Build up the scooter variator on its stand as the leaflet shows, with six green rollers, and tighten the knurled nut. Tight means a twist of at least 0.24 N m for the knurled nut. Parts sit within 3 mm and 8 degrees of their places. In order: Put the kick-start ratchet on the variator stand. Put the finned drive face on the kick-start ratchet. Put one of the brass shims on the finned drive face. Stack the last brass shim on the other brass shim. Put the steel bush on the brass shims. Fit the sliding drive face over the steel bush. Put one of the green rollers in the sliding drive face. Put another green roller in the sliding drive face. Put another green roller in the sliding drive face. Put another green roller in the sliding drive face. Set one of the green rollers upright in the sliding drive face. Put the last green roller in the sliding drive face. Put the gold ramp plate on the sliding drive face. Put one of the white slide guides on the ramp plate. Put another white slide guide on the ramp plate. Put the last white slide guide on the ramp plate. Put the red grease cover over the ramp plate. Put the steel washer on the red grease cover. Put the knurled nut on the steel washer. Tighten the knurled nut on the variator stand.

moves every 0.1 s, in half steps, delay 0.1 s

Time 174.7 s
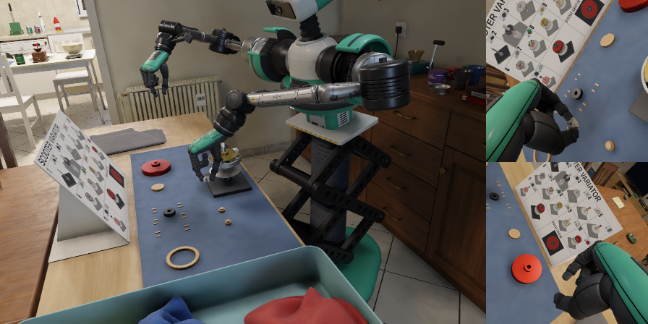C525 R423578568500600500439500421011t515528625i515565626m507543574r490540566l479540559e475552660 L469611474498599484600501490004t515467624i516441625m506455563r490458556l478459551e569552440

L534468614494520498500
L526476587496514499500e471476511
L517486557497510501500
L508492527
hold
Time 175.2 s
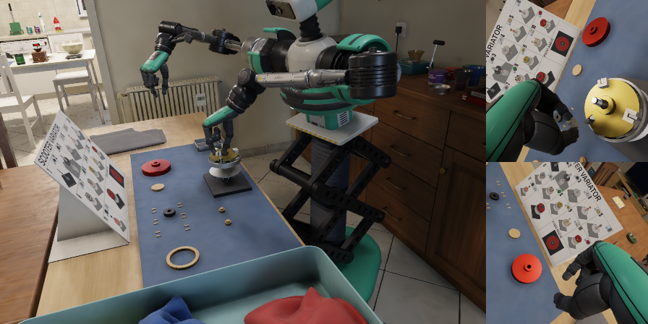C525 R423578568500600500439500421011t515528625i515565626m507543574r490540566l479540559e475552660 L475605497494598480597501477004t515467624i516441625m506455563r490457556l478458551e563547442

hold
L500500500
L501500503
L502504511501498498500
L502508518
L502514518501496498500
